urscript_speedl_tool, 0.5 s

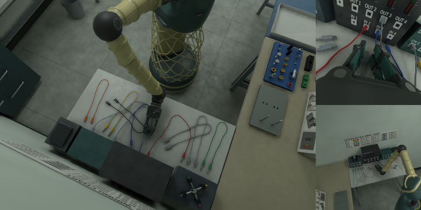R -27 1134 224, -23 34 -91, -97 0 25, 24. Base. Camera 1175, 2 95 32, 100 -2 0

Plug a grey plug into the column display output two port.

speedl(in_tool([-0.016, 0.000, 0.008, 0.00, 0.00, 0.00]), a=5)
rq_move(201)
set_base([0.000, 0.000, 0.000])
